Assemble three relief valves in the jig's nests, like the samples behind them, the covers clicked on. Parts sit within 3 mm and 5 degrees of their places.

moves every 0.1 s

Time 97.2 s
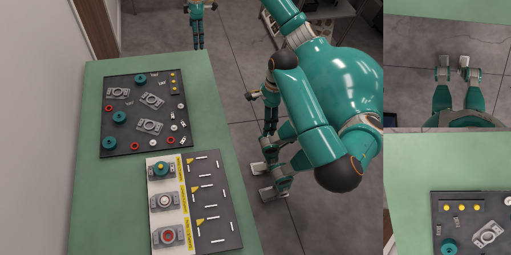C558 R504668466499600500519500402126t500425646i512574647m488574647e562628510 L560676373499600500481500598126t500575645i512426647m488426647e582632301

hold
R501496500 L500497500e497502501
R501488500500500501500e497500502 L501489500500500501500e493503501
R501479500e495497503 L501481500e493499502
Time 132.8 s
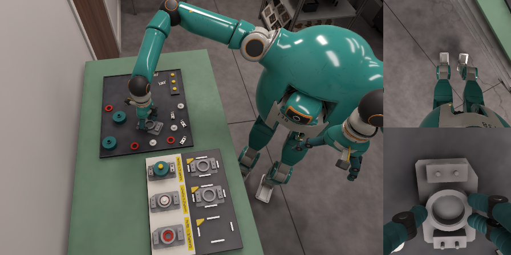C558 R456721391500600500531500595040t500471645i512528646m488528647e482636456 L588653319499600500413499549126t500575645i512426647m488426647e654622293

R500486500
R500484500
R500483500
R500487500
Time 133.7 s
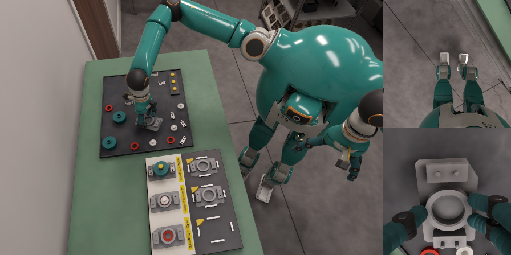C558 R456713390500600501531499595040t500471645i512528646m488528647e484633456 L588653319499600500413499549126t500575645i512426647m488426647e654622293

R506481484500497500500
R512478471500496500500
R516479460500495500500
R519482454500494500500
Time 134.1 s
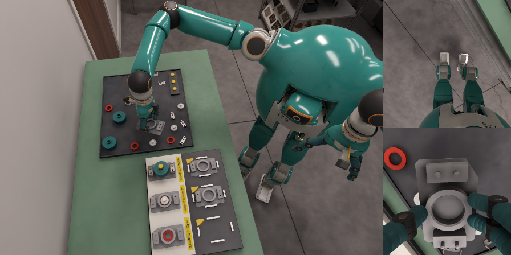C558 R461704378500600500525500597040t500471645i512528646m488528647e480638450 L588653319499600500413499549126t500575645i512426647m488426647e654622293

R521487452500494500500e489522461
R523490451500495500500
R524492451500495500500
R525494451499494500500
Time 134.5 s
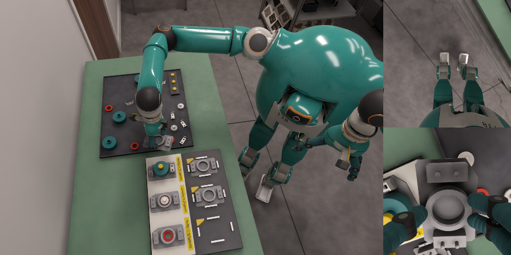C558 R472699357500600501517499599040t500471645i512528646m488528647e477648431 L588653319499600500413500549126t500575645i512426647m488426647e653622293

R526496452499494500500
R528497452500494500500
R528498453500494501500
R529500454499494501500
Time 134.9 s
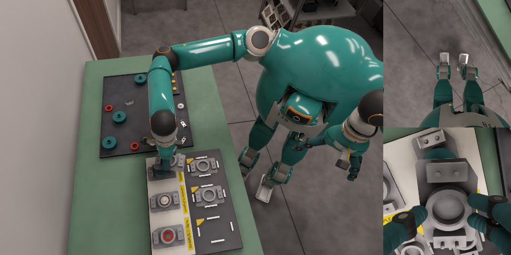C558 R484698336500600500508500600040t500471645i512528646m488528647e479653409 L588653319499600500413500549126t500575645i512426647m488426647e653622293

R530502455499494500500e515500455
R531503455500494500500e517494456
R532503455500494500500
R532507456500495500500
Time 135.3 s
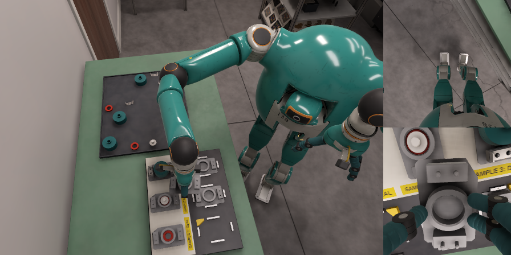C558 R498700316500600501498499600040t500471645i512528646m488528647e487653388 L588653319499600500413500549126t500575645i512426647m488426647e654622293

R532506456499495500500
R534510458499494500500
R534513460499494500500
R532517463499494500500
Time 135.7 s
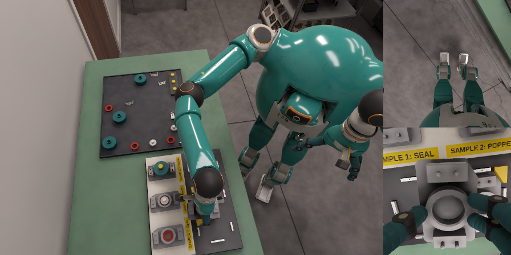C558 R513704297500600500490500599040t500471645i512528646m488528647e501654370 L588653319499600500413500549126t500575645i512426647m488426647e654622293

R528520468499494500500
R520520478499495500500
R512517488
R505509495499499500500
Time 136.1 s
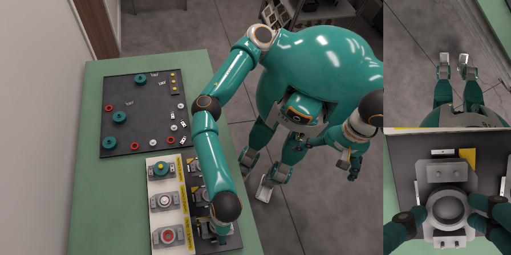C558 R522712287500600500483500599040t500471645i512528646m488528647e512656361 L588653319499600500413499549126t500575645i512426647m488426647e654622293

R501503499
hold
hold
R498504499
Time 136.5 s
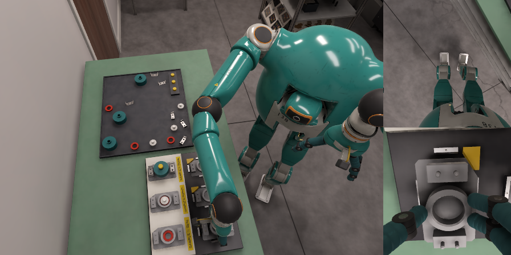C558 R522713287500600499483501598040t500471645i512528646m488528647e512657361 L588653319499600500413499549126t500575645i512426647m488426647e654622293

R497509499501500500500
R498512500
R499512500
R500509500
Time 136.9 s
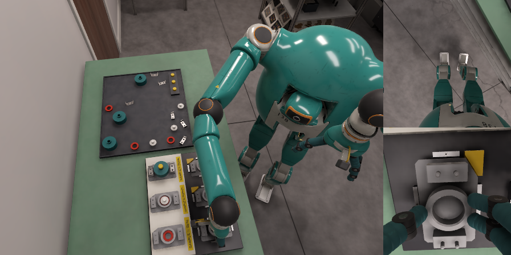C558 R521718286500600500483500598040t500471645i512528646m488528647e513659361 L588653319499600500413499549126t500575645i512426647m488426647e654622293

R501506500
R500504500
R500504500
hold
